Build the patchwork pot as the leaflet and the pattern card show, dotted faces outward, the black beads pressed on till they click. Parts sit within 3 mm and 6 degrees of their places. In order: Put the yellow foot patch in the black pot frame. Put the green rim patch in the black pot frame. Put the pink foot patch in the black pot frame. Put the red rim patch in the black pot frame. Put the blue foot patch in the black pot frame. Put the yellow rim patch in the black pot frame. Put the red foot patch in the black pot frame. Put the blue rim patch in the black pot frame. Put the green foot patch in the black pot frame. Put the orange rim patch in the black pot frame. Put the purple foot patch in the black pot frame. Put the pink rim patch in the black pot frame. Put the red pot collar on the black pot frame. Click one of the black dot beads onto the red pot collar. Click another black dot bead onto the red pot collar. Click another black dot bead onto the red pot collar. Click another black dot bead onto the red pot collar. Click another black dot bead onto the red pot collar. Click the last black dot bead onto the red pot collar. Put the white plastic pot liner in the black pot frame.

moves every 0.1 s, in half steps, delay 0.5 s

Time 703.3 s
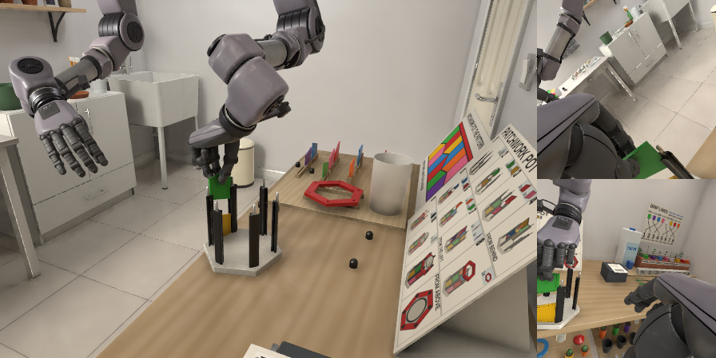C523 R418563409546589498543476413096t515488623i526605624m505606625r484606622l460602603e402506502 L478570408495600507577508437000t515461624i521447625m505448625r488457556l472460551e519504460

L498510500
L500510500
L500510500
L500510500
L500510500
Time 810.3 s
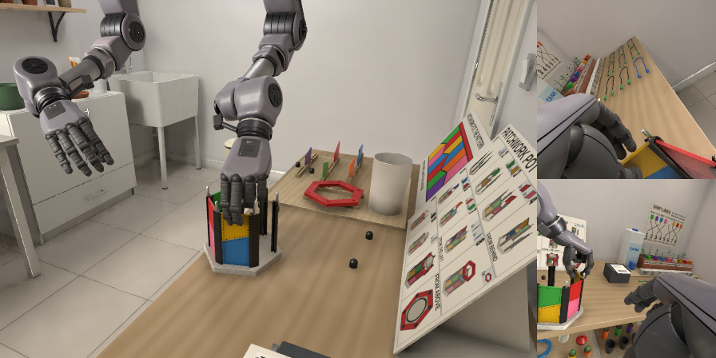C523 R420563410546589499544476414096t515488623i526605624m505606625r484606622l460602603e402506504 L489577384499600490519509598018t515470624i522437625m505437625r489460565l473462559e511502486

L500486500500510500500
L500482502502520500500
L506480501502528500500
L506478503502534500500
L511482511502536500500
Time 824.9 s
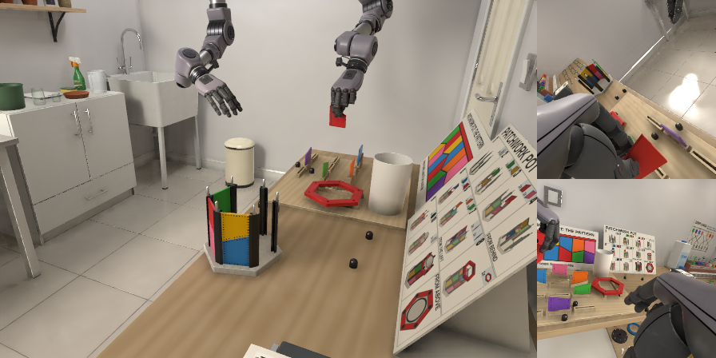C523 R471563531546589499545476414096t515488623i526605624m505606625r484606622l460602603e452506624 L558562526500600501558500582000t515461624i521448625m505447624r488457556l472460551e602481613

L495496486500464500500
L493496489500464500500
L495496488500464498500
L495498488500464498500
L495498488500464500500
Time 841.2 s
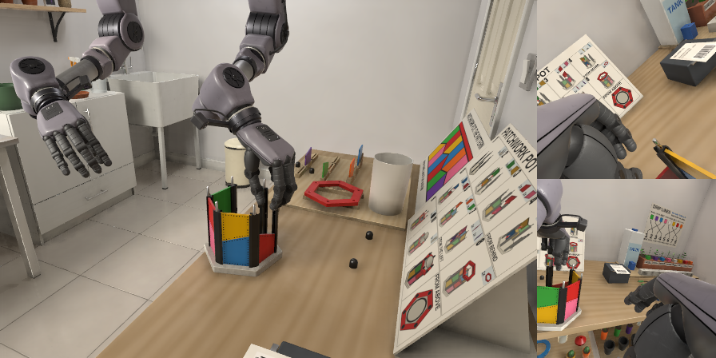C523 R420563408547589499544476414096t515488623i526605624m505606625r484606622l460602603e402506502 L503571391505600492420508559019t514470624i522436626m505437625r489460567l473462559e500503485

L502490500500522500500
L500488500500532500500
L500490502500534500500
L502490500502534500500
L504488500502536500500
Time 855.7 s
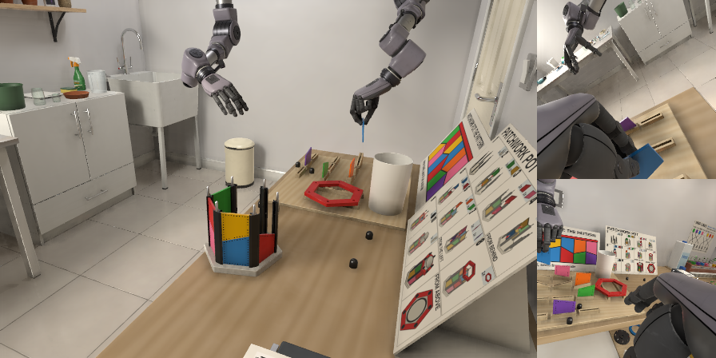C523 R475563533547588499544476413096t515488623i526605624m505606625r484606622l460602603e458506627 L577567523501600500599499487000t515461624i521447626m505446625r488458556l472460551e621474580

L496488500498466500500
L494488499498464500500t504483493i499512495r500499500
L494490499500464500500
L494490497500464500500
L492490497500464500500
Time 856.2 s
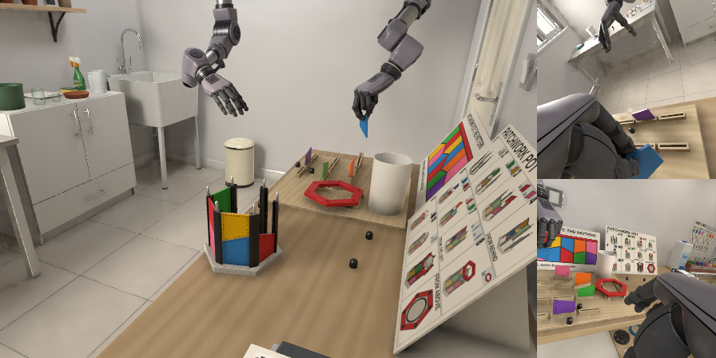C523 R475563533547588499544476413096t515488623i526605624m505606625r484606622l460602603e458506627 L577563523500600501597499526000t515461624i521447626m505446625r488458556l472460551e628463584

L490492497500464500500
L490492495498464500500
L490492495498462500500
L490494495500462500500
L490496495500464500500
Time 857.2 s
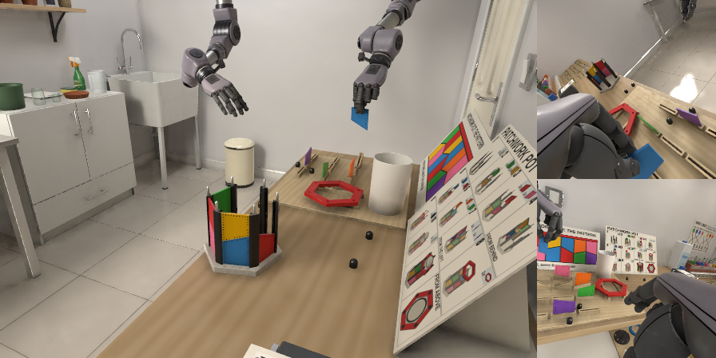C523 R475563533546589499544476413096t515488623i526605624m505606625r484606622l460602603e458506627 L573558521500600501561499579000t516461624i521448626m505447624r488457556l472460551e622470602

L487496493500462500500
L487496493500464498500
L487496493500464498500
L487498493500464500500
L489498493500464500500
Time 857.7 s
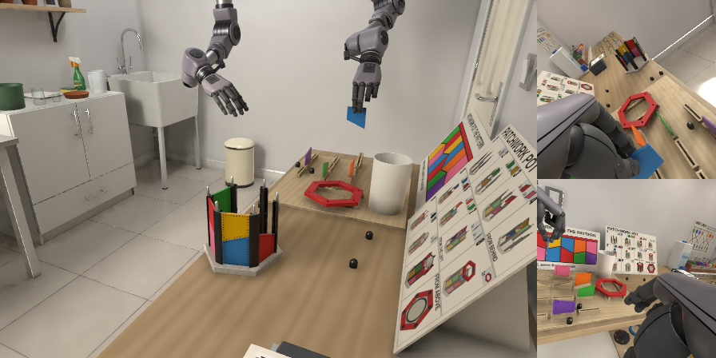C523 R475563533546589499544476413096t515488623i526605624m505606625r484606622l460602603e458506627 L570557519499600501531500595000t516461624i521448626m505447624r488457556l472460551e610480611

L490496495500464500500
L490496495500466498500
L489498493500464498500
L487498493500464500500
L487498493500464500500
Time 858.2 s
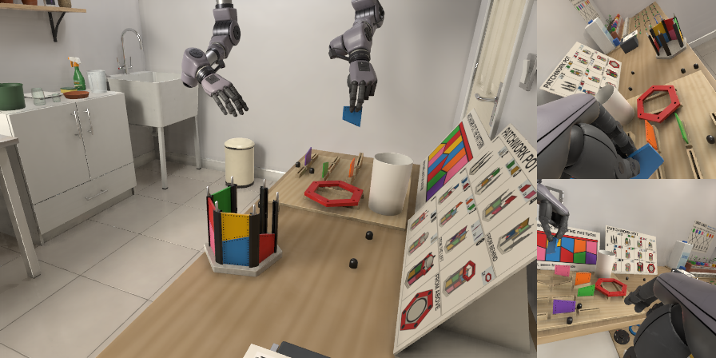C523 R475563533546589499544476413096t515488623i526605624m505606625r484606622l460602603e458506627 L567556518499600500496499600000t516461624i521448626m505447624r488457556l472460551e594490616

L489498493500464500500
L487498493502464500500t502483494m500505498
L489496493502464498500
L489496493500464498500
L490496495500468500500
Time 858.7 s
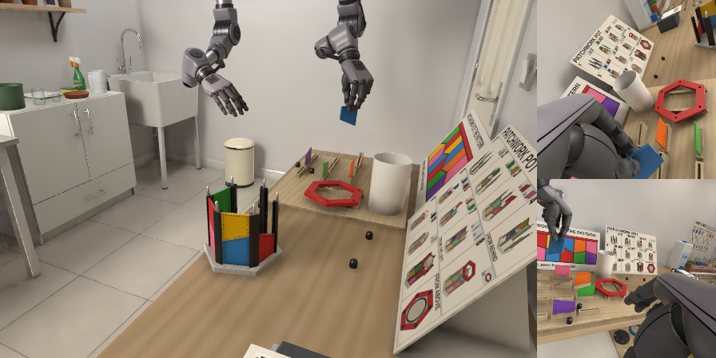C523 R475563533546589499544476413096t515488623i526605624m505606625r484606622l460602603e458506627 L564555516499600500459500591000t516461624i521448626m505447624r488457556l472460551e575498616

L490498495500472500500
L494498495500476500500
L496498496500484500500
L498498500502492498500
hold
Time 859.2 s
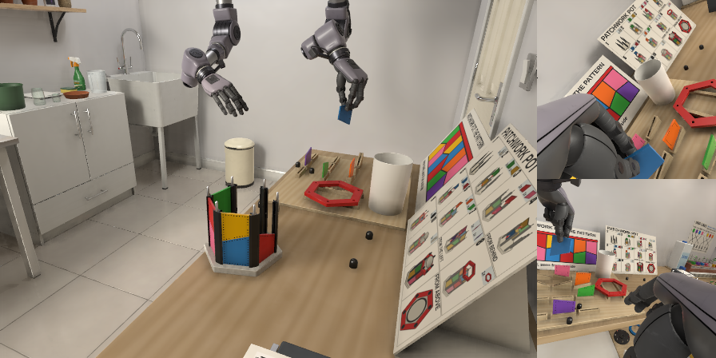C523 R475563533546589498544476413096t515488623i526605624m505606625r484606622l460602603e458506627 L561554514499600500433499574000t515461624i521448626m505446625r488457556l472460551e564502612

L498500500500500500500
hold
B501500500
B504500500
B511500500
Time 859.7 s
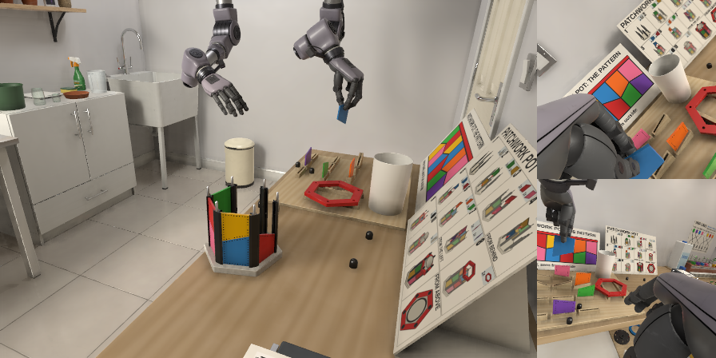C523 R475563533546589499544476413096t515488623i526605624m505606625r484606622l460602603e458506627 L559553513500600500420500561000t515461624i521448626m505446625r488457556l472460551e558503608

L500500498 B520499500
B528499500
B535499500
B541499500
B548498500
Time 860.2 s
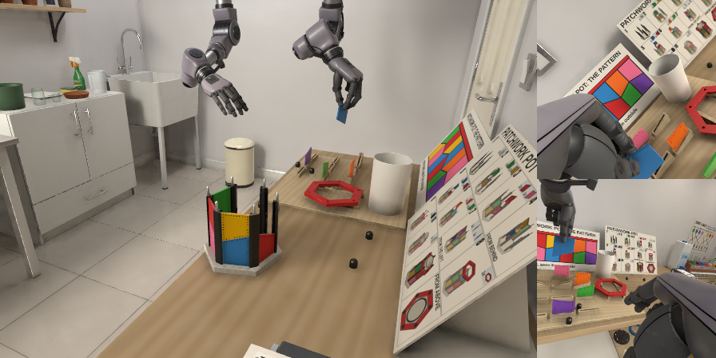C523 R475563532547589499544476413096t515488623i526605624m505606625r484606622l460602603e458506626 L559553512500600500420500560000t515461624i521448626m505446625r488457556l472460551e557503608

B554498500
B558498500
B563498501
B565498501
B569498500
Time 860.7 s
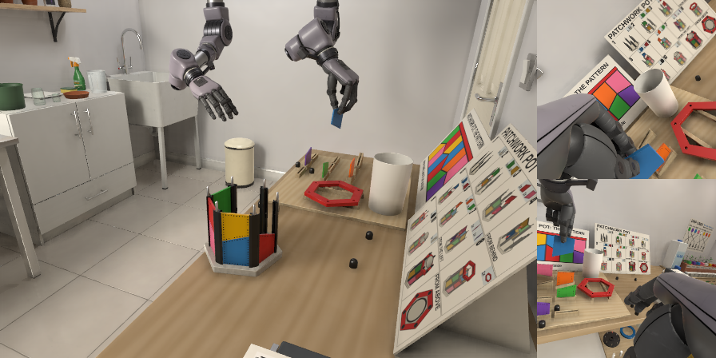C523 R468563516547589499544476413096t515488623i526605624m505606625r484606622l460602603e451506612 L551553496500600500420500561000t515461624i521448626m505446625r488457556l472460551e551503593

B570498500
B571498500
B569498500
B569498500
B565498500
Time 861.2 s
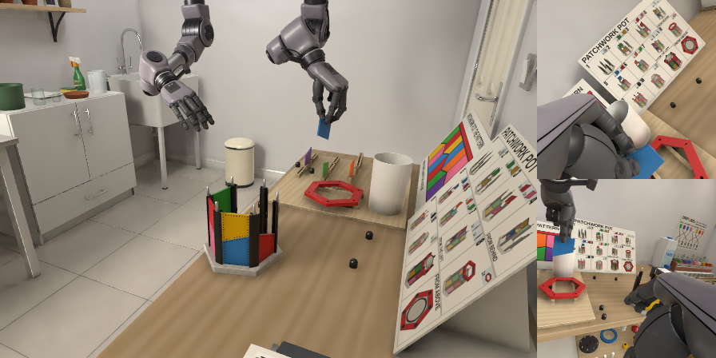C523 R452563481546589498544476413096t515488623i526605624m505606625r484606622l460602603e434506575 L536553461500600500420500560000t515461624i521448626m505446625r488457556l472460551e534503556

B564498500
B560498500
B556498500
B550498501
B544498501
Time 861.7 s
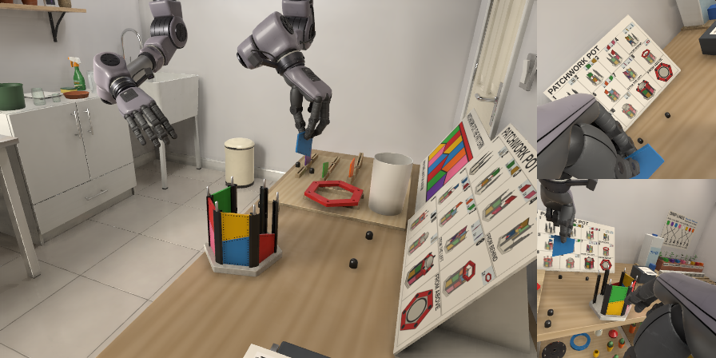C523 R437563447547589499544476413096t515488623i526605624m505606625r484606622l460602603e419506540 L520553427500600500420500560000t515461624i521448626m505446625r488457556l472460551e518503522

B536499500
B528499500
B522499500
B514500500
hold
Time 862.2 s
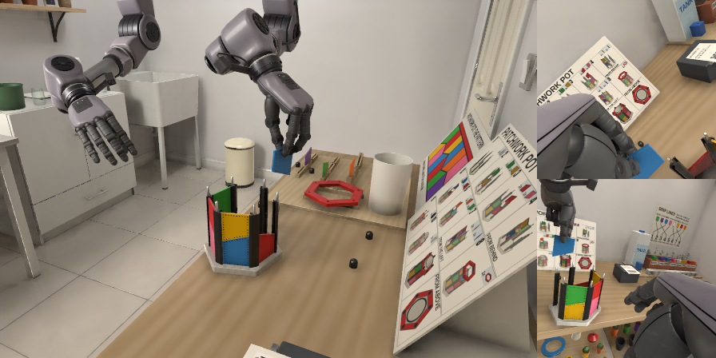C523 R425563421546589499544476414096t515488623i526605624m505606625r484606622l460602603e409506518 L509553402500600500420500560000t515461624i521448626m505446625r488457556l472460551e508503499

hold
hold
hold
hold
hold
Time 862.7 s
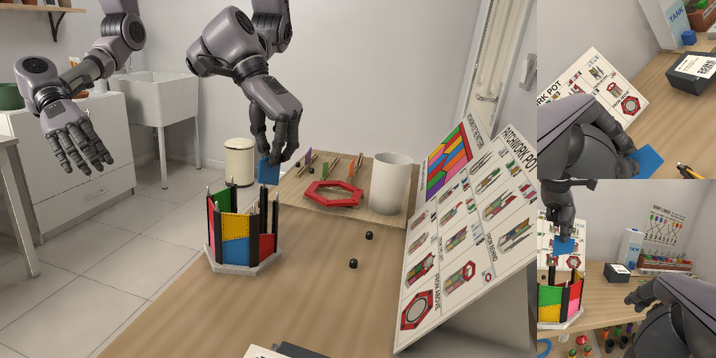C523 R420563410546589499544476414096t515488623i526605624m505606625r484606622l460602603e403506504 L504553390500600500420500560000t515461624i521448626m505446625r488457556l472460551e502503486

hold
L498502500498498498500
L494504499496498496500
L492506499494498495500
L492506499491498493500
L494506499494496495500
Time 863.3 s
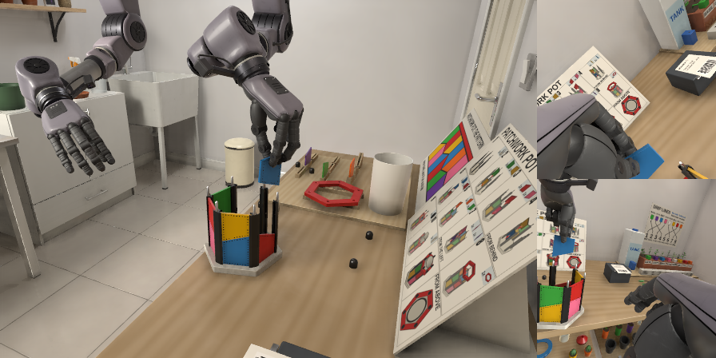C523 R421563411546589499544476413096t515488623i526605624m505606625r484606622l460602603e403506504 L504553391500600500420500560000t515461624i521448626m505446625r488457556l472460551e502503486

L494506499494496495500
L496508496
L498512500
L502510498
L502510500
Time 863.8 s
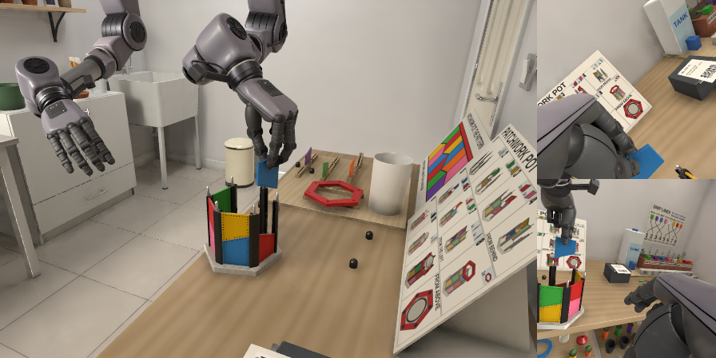C523 R420563411546589499544476413096t515488623i526605624m505606625r484606622l460602603e403506504 L503555391504600495419506558000t515461624i521448626m505446625r488457556l472460551e499503487

L500512500
L500512500
L500510500
L500510500
hold
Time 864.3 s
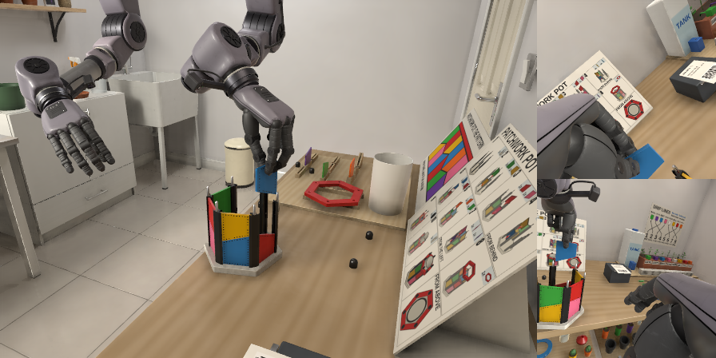C523 R421563411546589499544476413096t515488623i526605624m505606625r484606622l460602603e403506504 L502557390506600493418509557000t515461624i521448626m505446625r488457556l472460551e498503487

hold
hold
L500502500
L500504500
L500504500
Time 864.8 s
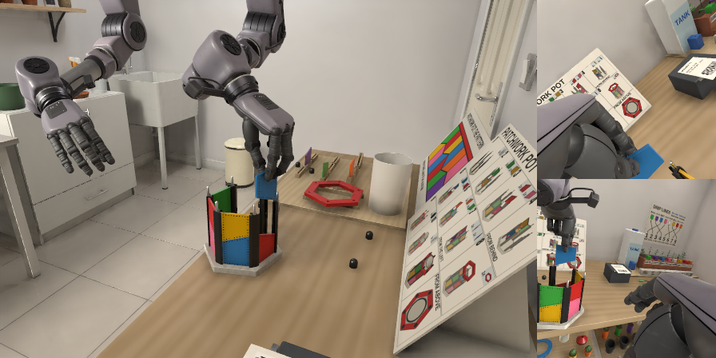C523 R420563411546589499544476413096t515488623i526605624m505606625r484606622l460602603e403506504 L502560390506600493418509557000t515461624i521448626m505446625r488457556l472460551e498503487

L502504500
L502506500
L500506500
L500506500
L500508500
L502508500
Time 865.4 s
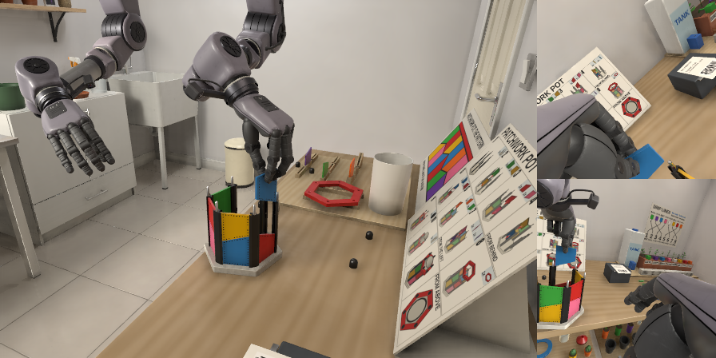C523 R420563411546589499544476413096t515488623i526605624m505606625r484606622l460602603e403506504 L502561390506600493418509557000t515461624i521448626m505446625r488457556l472460551e498503486

L500508500t504483493
L500510500
L500510500
L500508500
L500508502
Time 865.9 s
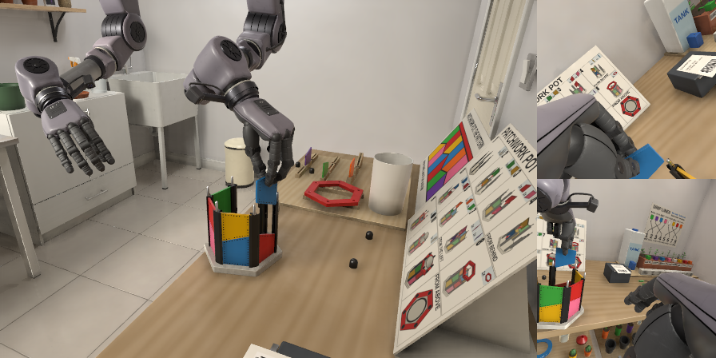C523 R420563411546589499544476413096t515488623i526605624m505606625r484606622l460602603e403506504 L503563390506600493418509557000t515461624i521448626m505446625r488457556l472460551e498503486

L498508502
L500508500
L500508500
L500508500
L500508500
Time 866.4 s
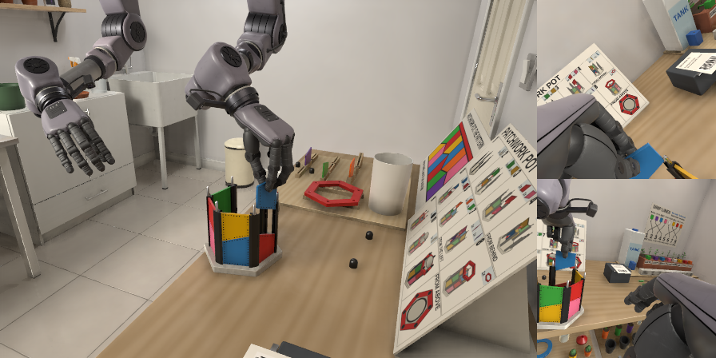C523 R421563411546589499544476413096t515488623i526605624m505606625r484606622l460602603e403506504 L503565390506600493418509557000t516461624i521448626m505446625r488457556l472460551e499504486

L500506500
L500506500
L500508500
L500500500
hold
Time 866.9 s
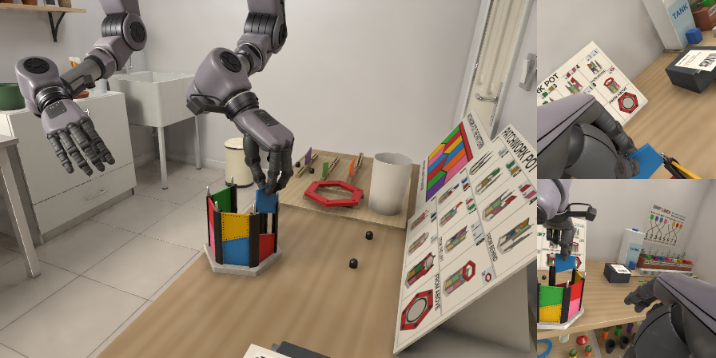C523 R421563411546589499544476413096t515488623i526605624m505606625r484606622l460602603e403506504 L503567390506600493418509557000t516461624i521448626m505446625r488457556l472460551e499504485

hold
hold
hold
hold
Lt502483494
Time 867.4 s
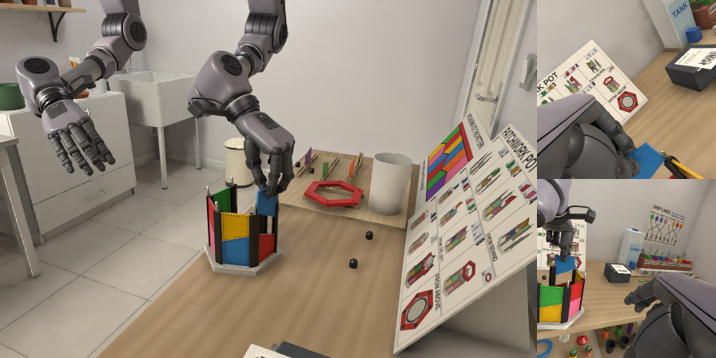C523 R421563411547589499544476413096t515488623i526605624m505606625r484606622l460602603e403506504 L503568390506600493418509557000t516461624i521448626m505446625r488457556l472460551e499504485

L500500502500500498500
hold
L500500502498500498500
L500500502498502498500
L500502502500502498500
L500502500504500498500
L500502498504500498500
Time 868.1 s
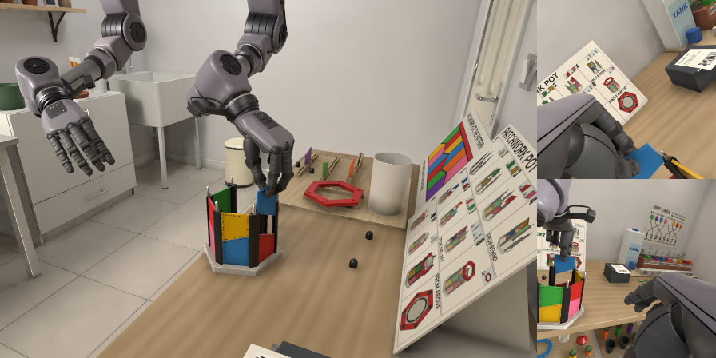C523 R420563411546589499544476413096t515488623i526605624m505606625r484606622l460602603e403506504 L503568390507599493418510557000t515461624i521448626m505446625r488457556l472460551e499504485

L500504498504500498500
L500506498
L498506498502500498500
L498506500502500498500
L500506500502500498500
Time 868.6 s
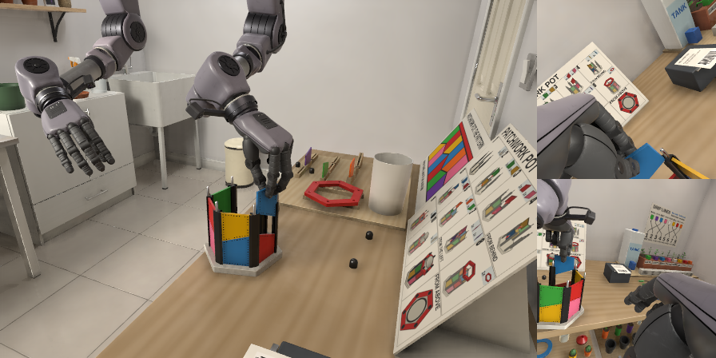C523 R420563411546589499544476413096t515488623i526605624m505606625r484606622l460602603e403506504 L503568391509599493419511558000t515461624i521448626m505446625r488457556l472460551e498504485

L500506500
L500508500
L500510500
L502510500
L500510500
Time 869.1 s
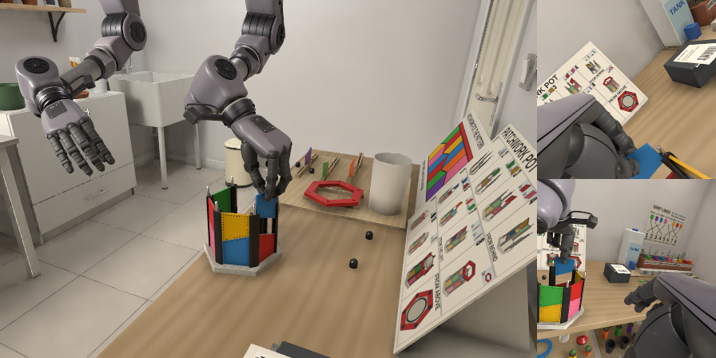C523 R420563411546589499544476413096t515488623i526605624m505606625r484606622l460602603e403506504 L502570390511599495419511558000t515461624i521448626m505446625r488457556l472460551e498504483

L500510502
L500510500
L502510500
L502510500
L500510502
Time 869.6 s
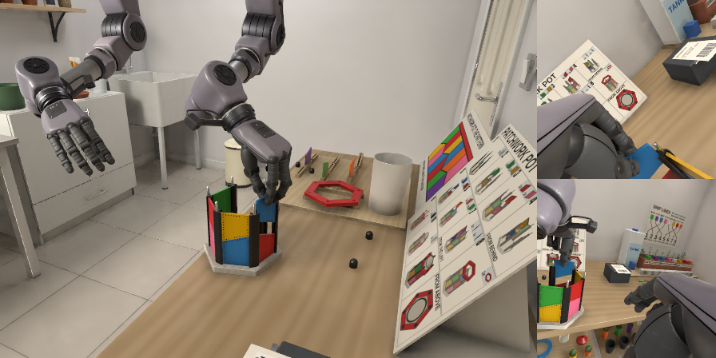C523 R420563411546589499544476413096t515488623i526605624m505606625r484606622l460602603e403506504 L503572390511599496419511558000t515461624i521448626m505446625r488457556l472460551e498504483

L500510502
L500510500
L500510500
L498510500
L500510500
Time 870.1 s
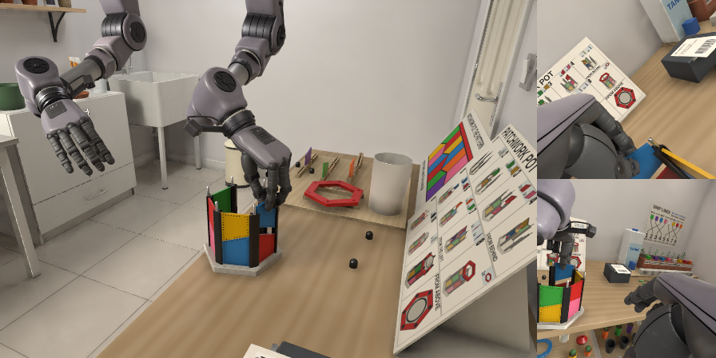C523 R420563411546589499544476413096t515488623i526605624m505606625r484606622l460602603e403506504 L503575390511599495419511558000t515461624i521448626m505446625r488457556l472460551e498504482

L500510500
hold
L500502500
hold
hold
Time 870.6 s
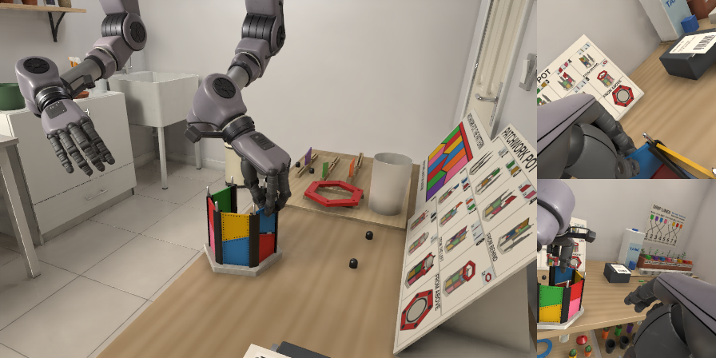C523 R420563411546589499544476413096t515488623i526605624m505606625r484606622l460602603e403506504 L502578390511599496419511558000t515461624i521448626m505446625r488457556l472460551e498505481

Lt502491497i499507498m500503498
Lt500499500i500501500m500501500
Lt500501500i500499500m500499500
Li500499500
Lt500500499i500499500m500499500
Lt500501500m500499500
Lt500504500i500495499m500495500
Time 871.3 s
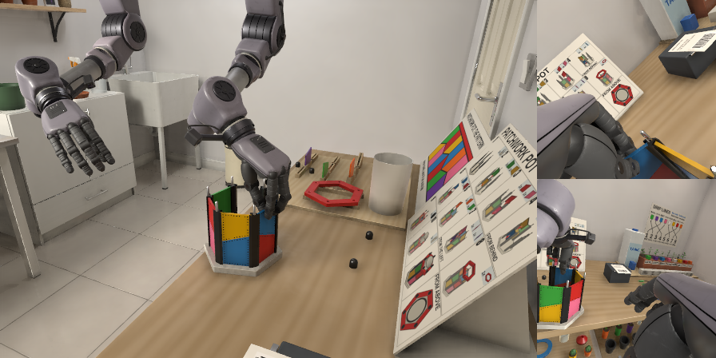C523 R421563411546589499544476413096t515488623i526605624m505606625r484606622l460602603e403506504 L503579390511599496419511558000t515461624i521447626m505446625r488457556l472460551e498505480

Lt500509500i501490499m500492500r500502504l500502504
Lt500507500i501491499r500501505l500501504
Lt500503500r500501505l500501504
Li500499500m500499500r500501505l500501505
Lr500501504
L500498500r500501504l500501503
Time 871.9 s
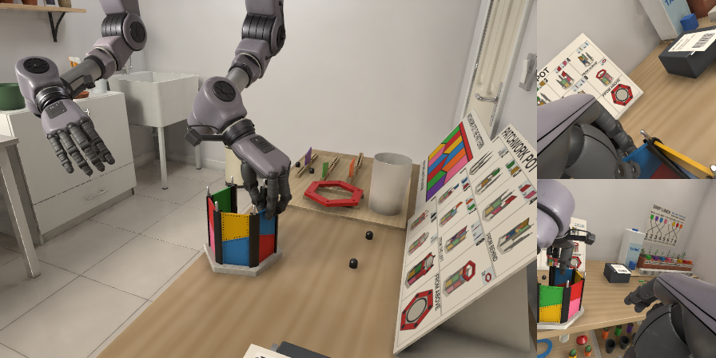C523 R420563411546589499544476413096t515488623i526605624m505606625r484606622l460602603e403506504 L502579390511599496419511558005t515464624i521445626m505443625r488457556l472460551e498505480

L500494500
Ll500500501
hold
hold
L500498500
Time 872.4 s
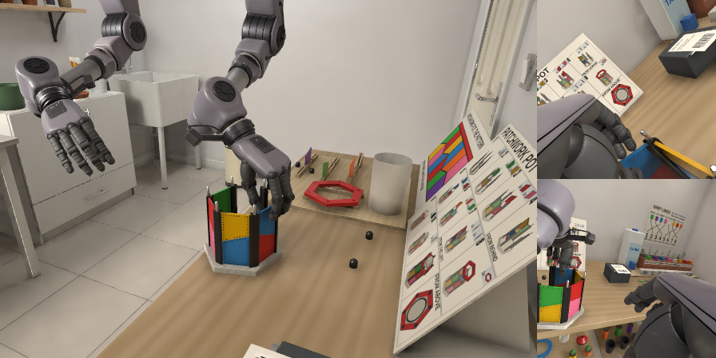C523 R420563411546589499544476413096t515488623i526605624m505606625r484606622l460602603e403506504 L502579390511599496419511558018t515470624i522436625m505437625r489459564l473462558e498505480

hold
L498492500
L498486500
L500476502
L500468500
L500466500
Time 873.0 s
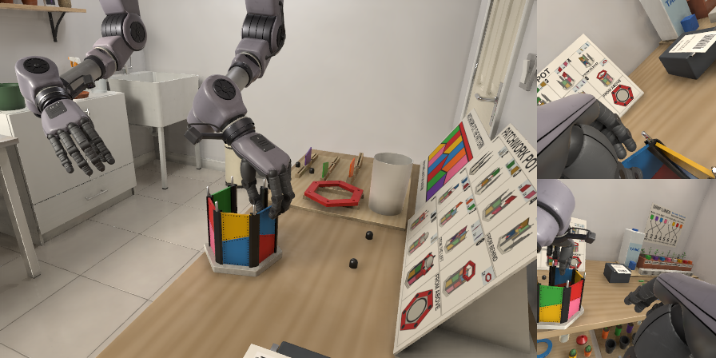C523 R420563411546589499544476413096t515488623i526605624m505606625r484606622l460602603e403506504 L502578390511599496419511558018t515470624i522437625m505437625r489460566l473462559e498505481

L502466500
L502472500
L502476500500498502500
L504474502500494502500
L511470507502492504500
